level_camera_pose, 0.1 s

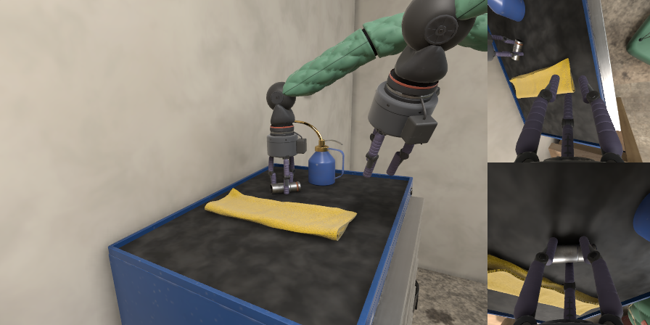R 96 272 780, 0 100 -1, 79 0 61, 41. L 231 147 509, -4 88 48, 90 24 -36, 36. Camera 289, -1 24 97, 100 6 0
R524568445500600499579500561041 L558537377496588548590524464036

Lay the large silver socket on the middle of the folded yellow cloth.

R523561442500600500585501553020
